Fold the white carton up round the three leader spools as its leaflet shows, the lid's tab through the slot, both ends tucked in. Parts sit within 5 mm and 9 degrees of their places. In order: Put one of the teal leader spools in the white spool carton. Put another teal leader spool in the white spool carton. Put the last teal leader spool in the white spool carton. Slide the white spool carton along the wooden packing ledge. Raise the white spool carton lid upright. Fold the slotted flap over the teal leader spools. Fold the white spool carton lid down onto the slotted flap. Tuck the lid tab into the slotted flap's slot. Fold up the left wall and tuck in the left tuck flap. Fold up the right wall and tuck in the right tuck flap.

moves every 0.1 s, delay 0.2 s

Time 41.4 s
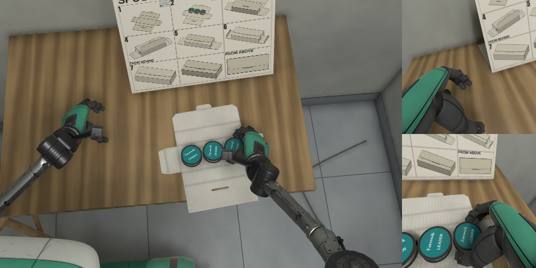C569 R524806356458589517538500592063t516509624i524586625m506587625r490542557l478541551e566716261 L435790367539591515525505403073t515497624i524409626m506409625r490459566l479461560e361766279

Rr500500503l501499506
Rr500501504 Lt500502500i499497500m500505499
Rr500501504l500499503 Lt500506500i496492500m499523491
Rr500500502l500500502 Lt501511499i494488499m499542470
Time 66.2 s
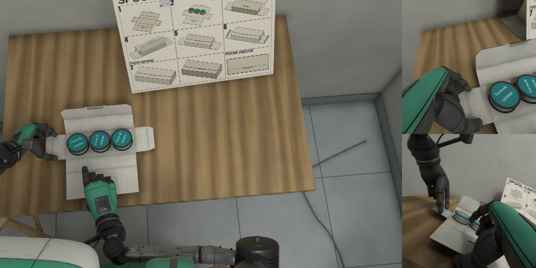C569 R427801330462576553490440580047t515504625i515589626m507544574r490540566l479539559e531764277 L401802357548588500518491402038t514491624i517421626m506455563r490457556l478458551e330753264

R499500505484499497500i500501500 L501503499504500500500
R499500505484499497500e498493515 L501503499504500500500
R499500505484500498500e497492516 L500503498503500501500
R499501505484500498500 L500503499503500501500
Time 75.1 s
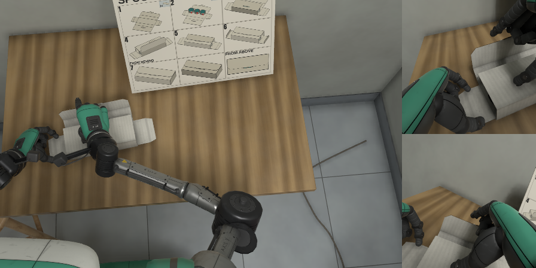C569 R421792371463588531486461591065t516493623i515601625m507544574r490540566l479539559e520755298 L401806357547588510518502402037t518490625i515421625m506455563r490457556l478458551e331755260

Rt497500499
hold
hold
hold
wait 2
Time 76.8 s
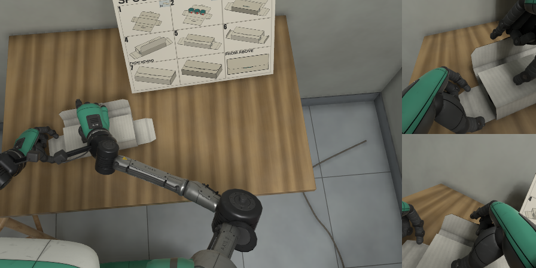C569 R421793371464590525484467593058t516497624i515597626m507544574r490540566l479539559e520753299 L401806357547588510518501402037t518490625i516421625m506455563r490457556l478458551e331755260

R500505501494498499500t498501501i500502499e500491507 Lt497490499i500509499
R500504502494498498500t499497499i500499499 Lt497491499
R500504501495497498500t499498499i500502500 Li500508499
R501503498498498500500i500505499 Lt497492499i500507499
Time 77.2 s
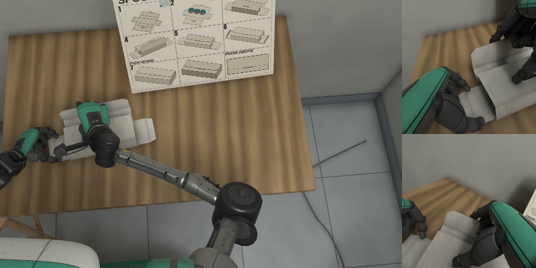C569 R421795371465592516481476595054t516501626i515596626m507544574r490540566l479539559e519750302 L401806357547588510518502402038t518490625i515421625m506455563r490457556l478458551e331755260

R501502496502499501500t499500499 Lm500500501r500500501
R501501496504500501500t498500499i500503499 Lt497492500r500501501
R501501496505500501500t498500499
R501501495505500501500i500501500 Lt497493500i500507500m500500501l501501501
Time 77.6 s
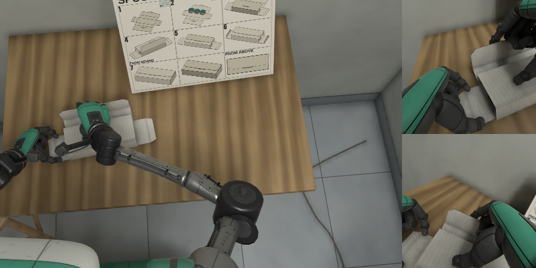C569 R421795370464592516479476595053t517504625i515600625m507544574r490540566l479539559e520750302 L401806357547588510518501402038t518490624i516420625m506455563r490457556l478458551e331755260

R501501495504500501500t498501500i500497501m500500499r500501499l500500499 Lr500500501
R501501495504500501500t498504500i500493502m500500497r500500497l500500497
R501501496504500501500t499503500 Li500506500
R501502496504500501500i500494501m500500497r500500497l501500497
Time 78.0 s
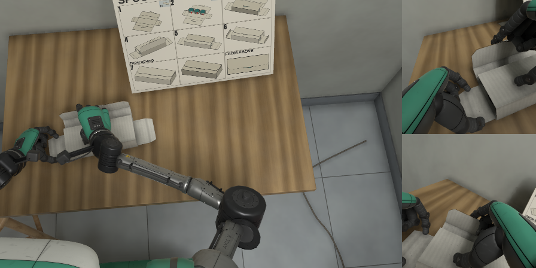C569 R422795368463591521479470593048t516508625i515598626m507544573r490540565l479539558e522752299 L401806357547588510518501402038t518490625i516420625m506455564r490458557l479459552e331755260

R501502497t499501500i500496500m500500497r500500497
R500503497502500501500t499501500i500496500m500500497r500500497l500501498
R500503497t498501500i500496500m500500497r500501497l500501498
R501502496502500500500t499501500m500500497
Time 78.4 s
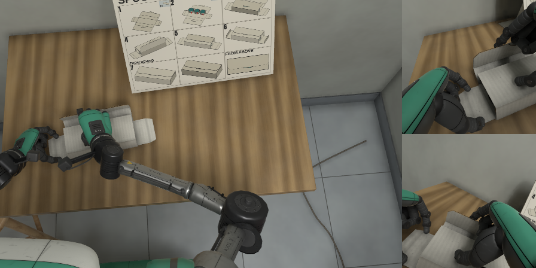C569 R422795367462589525480466592039t516514625i515592627m507544569r490540561l479540555e523754297 L401806357547588510518501402038t518490625i516420625m506455564r490458558l479459552e331755260

R501502497t499500500i500496500l500501498
R501502497502500500500t499500500r500501499
R501502497t499500500i500496499
R501503496499500500500t499500500i500496499r500501499
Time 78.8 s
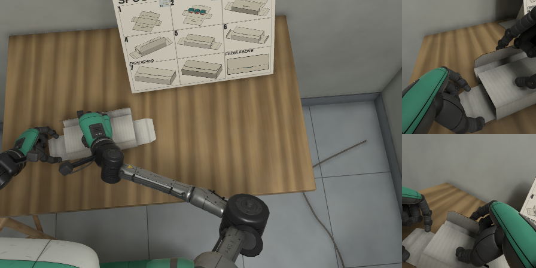C569 R422795365462589527480464591033t516518624i515589627m507544566r490541559l478541553e524754296 L401806357547588510518501402038t518490625i516420625m506455564r490458558l479459552e331755260

R501503497498500500500t499500500i500496499
R501503497497500500500t499501500i500494500
R501503496496500499500t499501500i500493500
R500503497496500499500t499501500i500493500
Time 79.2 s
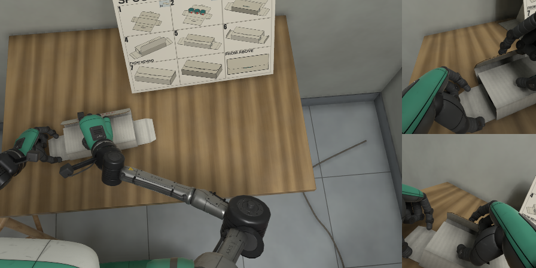C569 R423796364462589525480466592026t517523624i515585626m507544566r490542558l478541552e524754295 L401806357547588510518501402038t518490625i516420625m506455564r490458558l479459552e331755260

R500503498495500499500t499501500i500494499
R500503498494500498500t499501500i500494499
R500502498493500498500t499501500i500494499
R500501499490500497500t499501501i500495500e498490510
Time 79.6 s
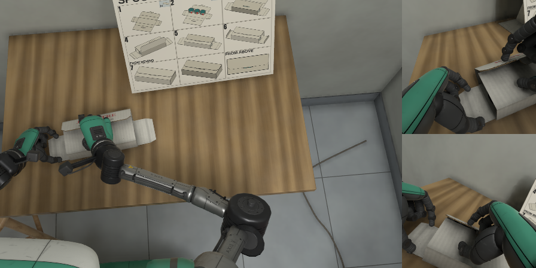C569 R423796362464591519479473594018t517528623i515579625m507544566r490542558l478541552e524753297 L401806357547588510518501402038t518490625i516420625m506455564r490458558l479459552e331755260

R500500500487500497500t499501501i500495500
R500499500486500496500i500495500
R500498500486500496500t499502500i500494500
R500499499491500498500t499499500i500495500m500500502r500500502l500500502
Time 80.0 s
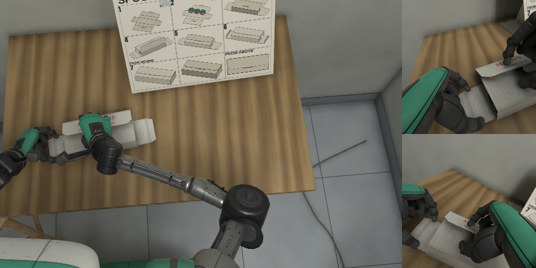C569 R423796361467594503479489597015t516530624i515577625m507544566r490542558l478541552e523749301 L401806357547588510518501402038t518490625i516420625m506455564r490458558l479459552e331755260

R501500498t500492501i500497500m500500505r500499504l501499504
R501501496t500488501i500500499m500499507l501498506
R501502497501500500500t500491501i500498500m500500506
R500502497t500491500i500501500r500500502l500499503
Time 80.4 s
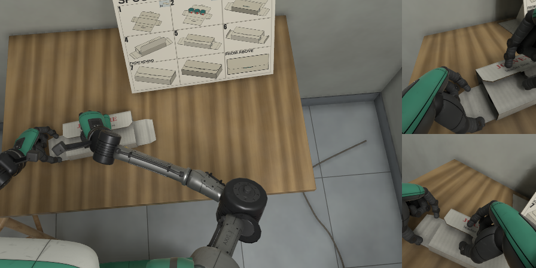C569 R424795360469595496478497598021t515524624i515577625m507543570r490541562l479540556e522747303 L401806357547588510518501402038t518490625i516420625m506455564r490458558l479459552e331755260

R500502497t500495500
R501502497500500500500t500494500i500503500r500500502
R501502497t500497500i500500499r500500502
R500501498501500500500t500495500i500503500
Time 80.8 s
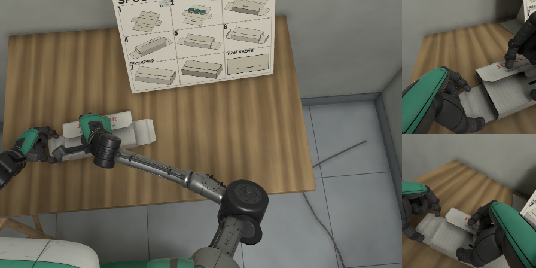C569 R424796359469595497479496598032t515515625i515581626m507544574r490541564l479539559e523748302 L401806357547588510518501402038t518490625i516420625m506455564r490458558l479459552e331755260

R500501498i500501500r500500502
R501502497502500501500t500494500i500504500
R501503497503500501500t500497500i500502500
R500503497504500501500t500495500i500503500
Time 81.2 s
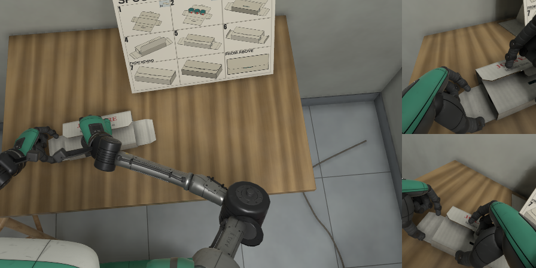C569 R424796358468595499479494597040t515510625i515586625m507544574r490541566l479539559e524749301 L401806357547588510518501402038t518490625i516420625m506455564r490458558l479459552e331755260

R500503498504500501500i500502500
R500503497503500501500t500495500i500503500
R501502497503500501500i500503500
R501502498504500501500t500496500i500503500e504501498
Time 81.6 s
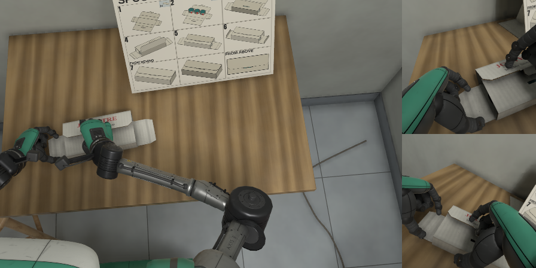C569 R424797356467594505479488597047t515505625i515592625m507544574r490541566l479539559e525750299 L401806357547588510518501402038t518490625i516420625m506455564r490458558l479459552e331755260

R500503498505500501500t500496500i500503500
R500506498509500502500
R500508498513500504500
R500506499510500503500i499498501
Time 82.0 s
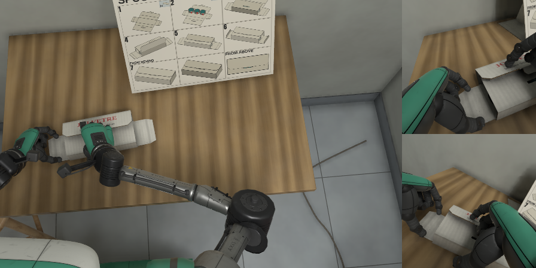C569 R424798356466593513479479595055t515501625i515597625m507544574r490541566l479539559e527752296 L401806357547588510518501402038t518490625i516421625m506455564r490458558l479459552e331755260

Ri499497501
Ri499495501
Ri500495501
Rt500501500i500498501 Lt498491499i500508499m500501501l500500501
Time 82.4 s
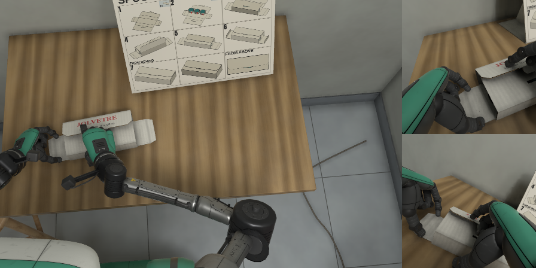C569 R424799356463590522479469593055t515500625i514597625m507544574r490541566l479539559e527755293 L401806357547588510518501402038t518490625i516420625m506455564r490458558l479459552e331755260

R500501501500500500500t500503500i500495501r500500499 Lt498485498i501514498
R500501502501500500500t500507500i500491501m500500498r500500497l500500498 Lt498482498i501517497m500500499l500500499
R499501503501500500500i501491501m500500497l500500497 Lr500500499l500499499
R499501503501500500500t500505501i500492501m500500497r500500497 Lt498481498
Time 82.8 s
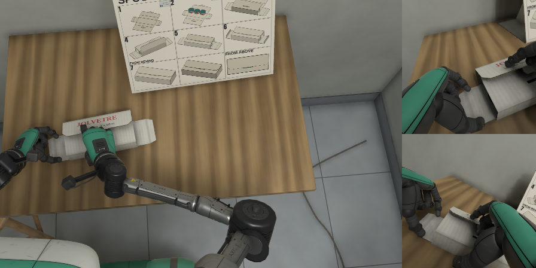C569 R424799356463590523480468593051t515503625i515595626m507544573r490541565l479539559e527755293 L401806357547588510518501402037t518490624i516421625m506456565r490458558l478459553e331755260

R499501504502500501500t500504500i500492500m500500497r499500497l500501498 Lm500500499r500499498l500499499
R499501504502500501500i500493500
R499500503t500502500
Rt500504500i500493500
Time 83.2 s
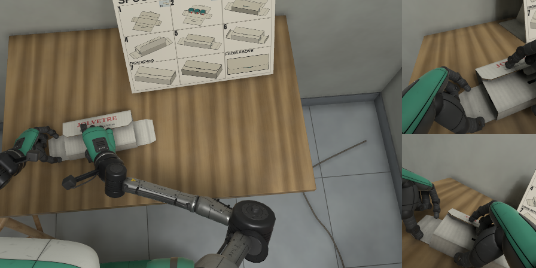C569 R424799357462589525480466592042t515509625i515589626m507544569r490541561l478540556e527756293 L401806357547588510518501402038t518490624i516420625m506455563r490457556l478458551e331755260

Rt500496500i500500499m500500505r500500505l501498503
hold
hold
Rl500501501
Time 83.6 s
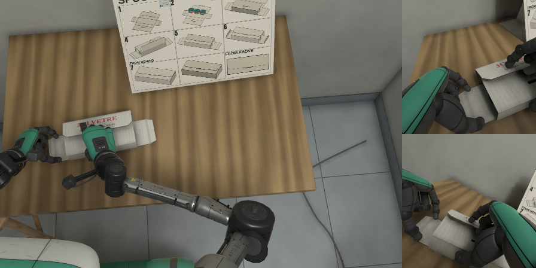C569 R424799358462589525480465592042t515509625i515588625m507544572r490540564l479539557e527756293 L401806357547588510518501402038t518490624i516421625m506455563r490457556l478458551e331755260

Rl500501501
Ri500497501
R499501501499501500500t500498500i500496501
R499502500498502499500t500504500i500491501m500500499r500500499l500500499
R499502500497502499500t500506500i500490500m500500497r500500497l500500498
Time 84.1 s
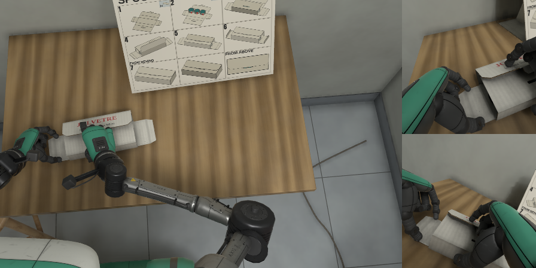C569 R424799358462589525480465592046t515506625i515589625m507544574r490541566l479539559e527756293 L401806357547588510518501402038t518490624i516420625m506455563r490457556l478458551e331755260

R500502500l501500497
R500502499t500504500i501492500m500500497r500500497
R500502498501500500500t500504500i501492500m500500497r500500497l501501498
R500501498502500500500t500504500i500491500
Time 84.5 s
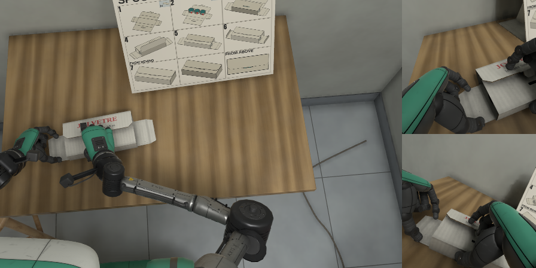C569 R424799357463590524482468593038t515510625i515584625m507544571r490541564l479539557e526756293 L401806357547588510518501402038t518490624i516421625m506455563r490457556l478458551e331755260

R500501497503499501500t500504499
R500501497503499501500t500504499i500491499
R501502498503500501500t500504499
R501502499503500501500t500505500i501490499
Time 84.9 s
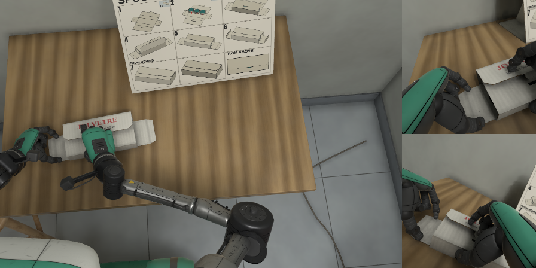C569 R424799357463589527482465592034t515513625i515581626m507544569r490541561l479540555e526757292 L401806357547588510518501402038t518490624i516421625m506455563r490457556l478458551e331755260

R500502499503500500500
R500501499502500500500
R500501499t500504499i500493499
hold
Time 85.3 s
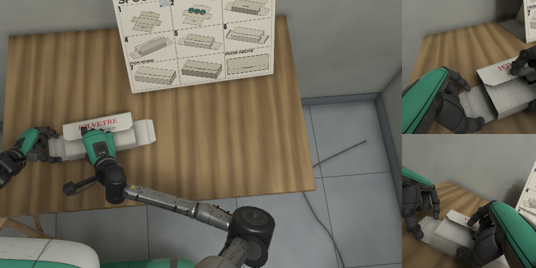C569 R424799356462587531482460590026t516518624i516575625m507544569r490541561l479540555e527758290 L401806357547588510518501402038t518490624i516420625m506455563r490457556l478458551e331755260

R500502500
R500502500499500500500
hold
hold
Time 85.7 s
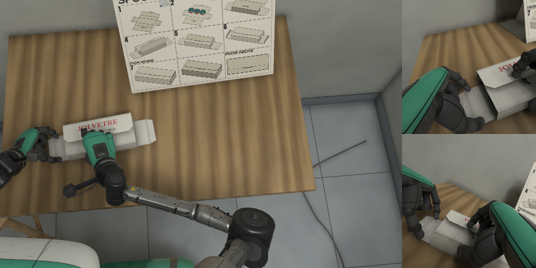C569 R424799356462587531482460590023t516521623i515574625m507544569r490541561l479540555e527758289 L401806357547588510518501402038t518490624i516420625m506455563r490457556l478458551e331755260

R500501500501500500500
R500501500503500501500e501501498
R500501499504500501500e501501497
R501501499504501501500
hold
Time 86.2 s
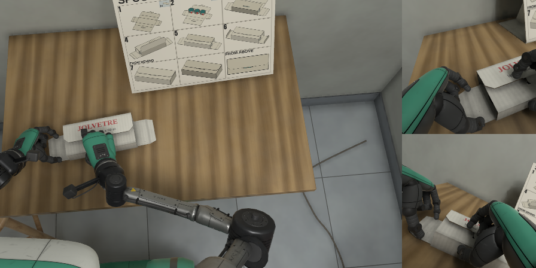C569 R424799355461586534482457588022t516521623i515572625m507544569r490541561l479540555e527759289 L401806357547588510518501402038t518490624i516420625m506455563r490457556l478458551e331755260

R500501500501500500500
hold
hold
R500500500500500500500 L499503499
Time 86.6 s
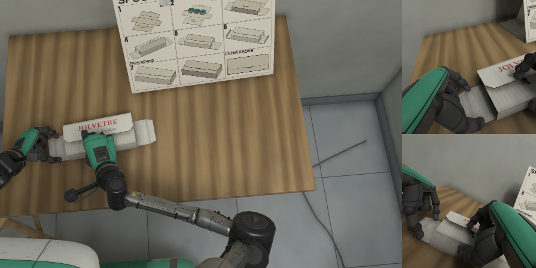C569 R424799355461584537483454587021t516521623i515571624m507544569r490541561l479540555e528759288 L401806357547588509518501402038t518490624i516420625m506455563r490457556l478458551e331755260

L499499499t498483498i500516498
R500501501r500501499 L499496499t498487499i500512499m500500502r500501502l500501501
Rm500500499 L499493499t498495500i500503500m500501507r500501504l501502505
Rl500500499 L500494500t498501500i500496500m500501508r500504507
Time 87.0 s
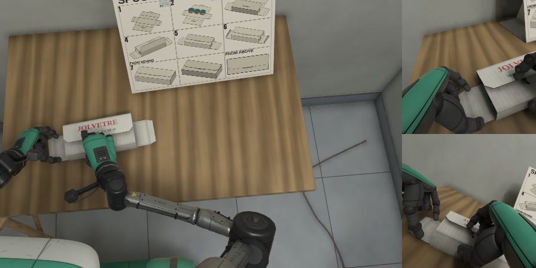C569 R424799355461584537483453587021t516521623i515571624m507544569r490541561l479540555e528759288 L401806357547588509518500402037t517490624i515420625m506455563r490457556l478458551e331755260

Lm500500506r500502507
R500500500 L502499500500500500500t499505500i500492500m500500505r500501505l500500502
L502500500t500502500i500497500r500499503l500500502
L502500500t500506500i500494500r500500502
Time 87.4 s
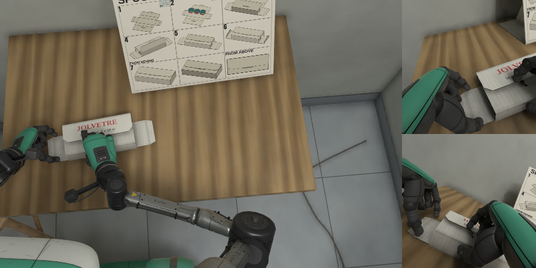C569 R424799355461584537483453587021t516521623i515571624m507544568r490541560l479540555e528759288 L401804357547588508518500402039t515490625i515416625m506456571r490460564l478460556e331754261

L502500500500499500500t500503500i500498500l500500502
L502500500t500506500i500494500
L502500500t500503500i500497500
L502499500t500505500i500495500l501501501
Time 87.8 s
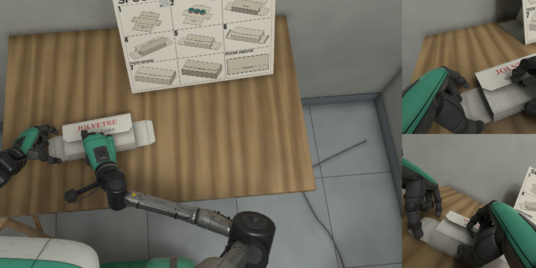C569 R424799355461584537483453587021t516521623i515571624m507544568r490541560l478540554e528759288 L402804357547588509519500402048t515496625i515410626m506457574r490460566l478460559e332755261

L502497500
L502496501t500505500i500495500
L502496501
L503496501t500505500i500496500
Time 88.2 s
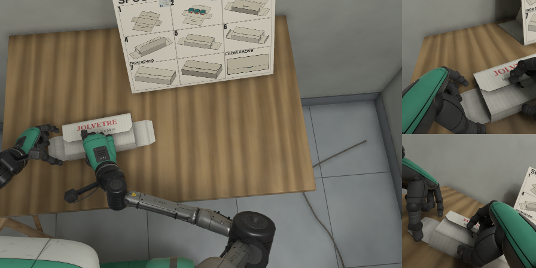C569 R424799355461584537483453587021t516521623i515571624m507544568r490541560l478540554e528759288 L403803357547588509519500402057t515502625i515404626m506457574r490460566l479461560e332755261

L503496501
L503497501t500504499i500497499
L504497501t500503499i500497499
L504497501t500503499i500496499
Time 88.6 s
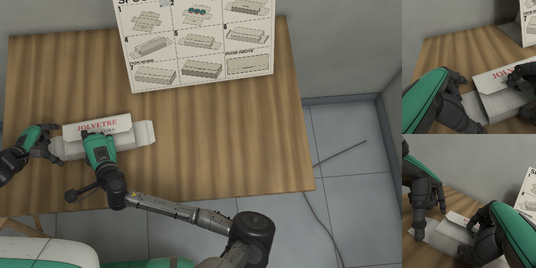C569 R424799355461584537483453587021t516521623i515571624m507544568r490541560l478540554e528759288 L404802357547588509519500402064t515507624i515400625m506457574r490460566l479461560e332756262

L505497501
L511498502
L516500504t500499501i500502501e509505509
L514500503
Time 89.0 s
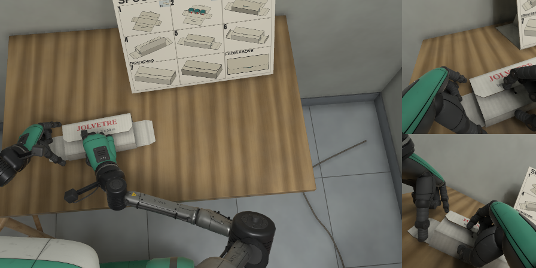C569 R424799355461584537483453587021t516521623i515571624m507544568r490541560l478540554e528759288 L407801358547588509519500402069t515510624i515396624m506457574r490460566l479461560e334757263

L509499501i500503501
L505500500i500503501
hold
L500501499
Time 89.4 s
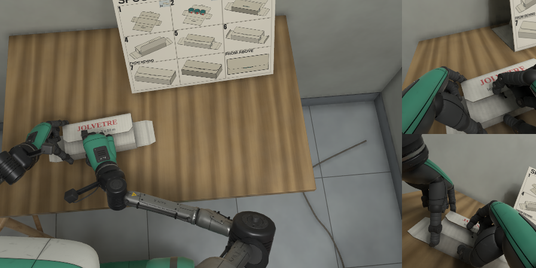C569 R424799355461584537483453587021t516521623i515570624m507544568r490541560l478540554e528759287 L411801359547588509519500402067t515508624i515396624m506457574r490460566l479461560e337758266

Lt500498500i500501500
Lt500495501i500505501r500500499
Lt500491502i500510503m500500497r500500497l500500498
Rt500505500i500496500 Lt500490502i500511503
Ri500496500 Lt500493502i500507502m500500497r500500497l501500497
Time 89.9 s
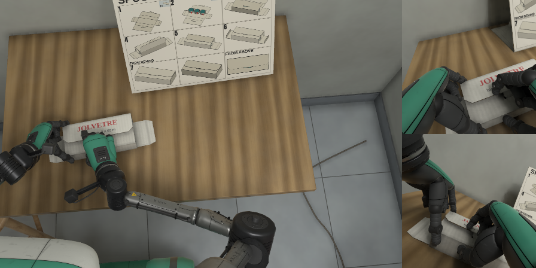C569 R424799355461584537483453587021t515521623i515570624m507544568r490541560l478540554e528759287 L411800359547588509519500402062t515505625i515399625m506457574r490460566l479461559e336758265

Lt500492501i500508502m500500497r500500497
Rt500505500i500496500m500500499r500500499 Lt500491501i500508502m500500497r500500497l501499498
Rl500501499 L501502499t501490501m500500497r500500497l500500498
Rt500503500i500499500m500500499 Lm500500497r500500497l500500498
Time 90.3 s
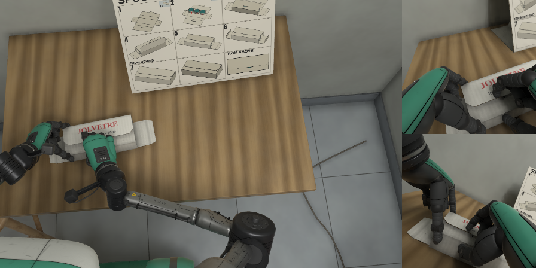C569 R424799355461584537483454587017t515523624i515566624m507544568r490541560l478540554e528759287 L411800359547588509519500402056t515501626i515404627m506456570r490460562l479461556e336758265

Lm500500497l500500498
Rt500502500i500501501m500500501r500500501l501499501 Li500507501m500500497r500499498l500499498
Rt500501500m500500502r500500502l501499502 Lm500500497r500499498l500499498
Ri500501501m500500503
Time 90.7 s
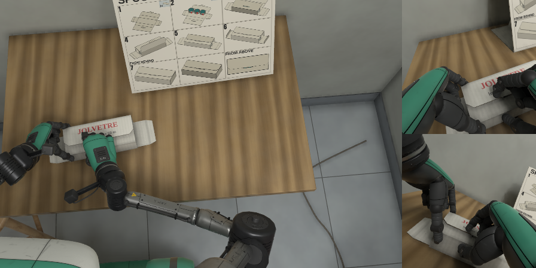C569 R424799355461584537483454587016t515523624i515565624m507544567r490541559l478541554e528759287 L411800359547588510519501402055t515500626i515405627m507456566r490460559l479460553e336758265

Rm500500503r500499502l500500502
Rt500501500r500499502 Lm500499499r499499499l500499499
Rt500500499i500501500m500500502l500500502
R499501502496499499500t500500499r500500501
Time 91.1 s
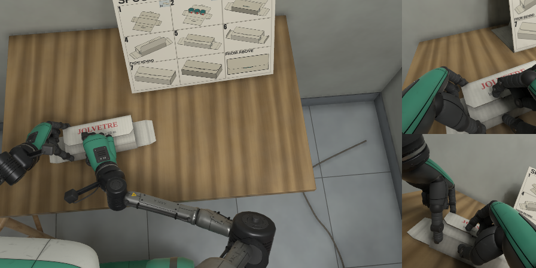C569 R424799355461584537483454587017t515523624i515567626m507544570r490540562l478540556e528759288 L411800359547588510519501402055t515501626i515405627m507456563r490459557l478459552e336758265

R499501503492498498500t500501500m499500502r500500501 Lr500498499
R499502503491499498500t500500501r500500501
R500503502492500498500
hold
